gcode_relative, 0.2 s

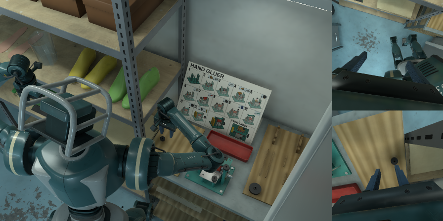R 396 -245 86, 0 0 -100, 33 94 0, 40. L 229 222 432, 0 0 -100, -34 -94 0, 110. Base. Camera -504 -402 1421, 61 11 -79, 14 -99 -2

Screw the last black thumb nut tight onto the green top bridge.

T1 G91 G1 X3.0 Y7.0 Z-6.4 A-0.1 B0.3 C0.0 S39.5
